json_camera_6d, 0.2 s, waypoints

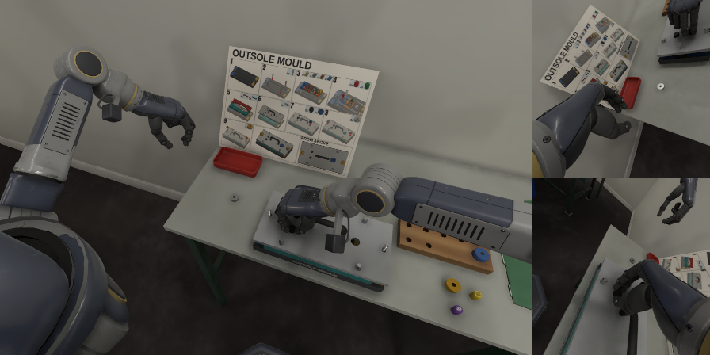R 61 114 604, -4 62 78, -89 -38 26, 11, tips 15 33 125, 24 58 126, 6 60 125, -10 40 63, -21 39 57. L -221 -89 651, 0 64 77, -91 33 -27, 24, tips 15 -27 125, 23 -66 125, 7 -66 125, -10 -40 66, -21 -39 59. Base. Camera 607, 0 -64 -77
{"right": {"position": [0.061, 0.114, 0.604], "rotation": [-0.460, 0.684, -0.566, -0.887, -0.384, 0.256], "gripper": 0.011, "thumb": [0.015, 0.033, 0.125], "index": [0.024, 0.058, 0.126], "middle": [0.006, 0.060, 0.125], "ring": [-0.010, 0.040, 0.063], "little": [-0.021, 0.039, 0.057]}, "left": {"position": [-0.221, -0.089, 0.651], "rotation": [0.422, 0.696, -0.581, -0.907, 0.327, -0.267], "gripper": 0.024, "thumb": [0.015, -0.027, 0.125], "index": [0.023, -0.066, 0.125], "middle": [0.007, -0.066, 0.125], "ring": [-0.010, -0.040, 0.066], "little": [-0.021, -0.039, 0.059]}, "base": [0.000, 0.000, 0.000]}

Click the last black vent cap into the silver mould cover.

{"right": {"position": [0.063, 0.116, 0.605], "rotation": [-0.460, 0.684, -0.566, -0.887, -0.383, 0.258], "gripper": 0.000, "thumb": [0.016, 0.041, 0.123], "index": [0.023, 0.053, 0.124], "middle": [0.006, 0.057, 0.124], "ring": [-0.010, 0.040, 0.061], "little": [-0.021, 0.040, 0.055]}, "left": {"position": [-0.221, -0.089, 0.651], "rotation": [0.422, 0.696, -0.581, -0.907, 0.327, -0.267], "gripper": 0.024, "thumb": [0.015, -0.027, 0.125], "index": [0.023, -0.066, 0.125], "middle": [0.007, -0.066, 0.125], "ring": [-0.010, -0.040, 0.066], "little": [-0.022, -0.039, 0.059]}, "base": [0.000, 0.000, 0.000]}
